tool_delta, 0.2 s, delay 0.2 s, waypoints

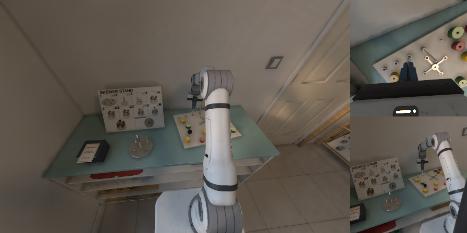R 144 569 708, 0 100 0, 99 0 -16, 3. Base. Camera 671, 0 69 72, 100 0 0

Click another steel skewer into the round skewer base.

R479481464500500501497
